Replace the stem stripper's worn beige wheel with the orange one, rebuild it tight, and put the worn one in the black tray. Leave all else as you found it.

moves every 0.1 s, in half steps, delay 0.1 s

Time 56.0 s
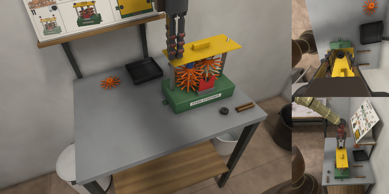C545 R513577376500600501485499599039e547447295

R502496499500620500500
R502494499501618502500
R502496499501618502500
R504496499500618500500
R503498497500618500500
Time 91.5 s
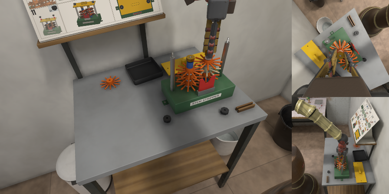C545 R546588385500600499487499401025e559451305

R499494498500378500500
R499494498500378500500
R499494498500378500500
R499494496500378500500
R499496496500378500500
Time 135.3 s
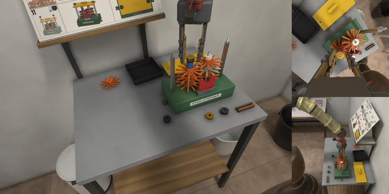C545 R530588380500600500592500461038e552451302

R503496497500622500500
R503496497501622502500
R504496499501622502500
R502498499500622500500
R502498499500614500479
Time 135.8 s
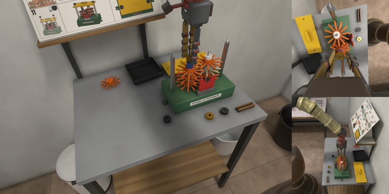C545 R529588379499600500508500400038e552451302

R501498497500574500500
R501496497500530500500
hold
Re498498511
hold
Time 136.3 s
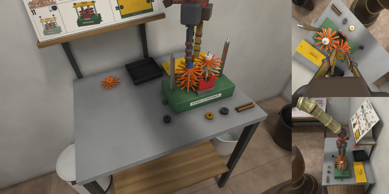C545 R528588379500600500454499411030e552451302

hold
hold
hold
hold
R504496499500492500500
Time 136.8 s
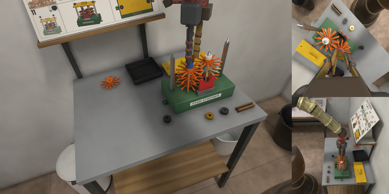C545 R528588380500600499454499411026e552450302

R504496499500452500500
R504496499500408500500
R503496497502382499500
R503496497500378500500
R503496497500378500500
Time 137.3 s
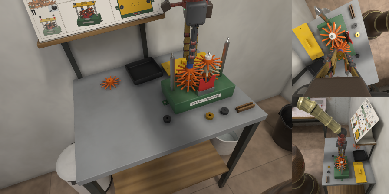C545 R529588379500600500507500400026e552450302

R503494497500378500500
R503494497500378500500
R503496497500378500500
R503494497500378500500
R503494497500376500500
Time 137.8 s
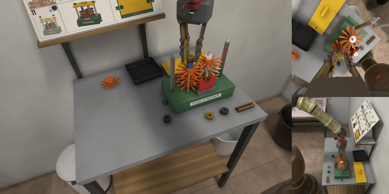C545 R530588380500600500592500460026e552450302

R503494497499376498500
R503494497499378498500
R503494497499378498500
R502494495499378498500
R502494495499378498500
